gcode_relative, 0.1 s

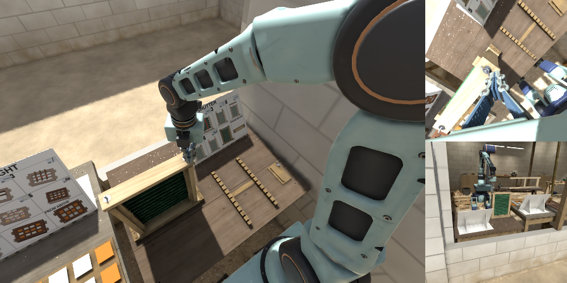R 432 56 417, 1 0 -100, -59 -80 0, 0. Base. Camera 112 182 948, 50 -34 -79, -54 -84 1

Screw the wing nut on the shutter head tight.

G91 G1 X6.3 Y1.2 Z3.8 A0.0 B0.0 C0.0 S30.0
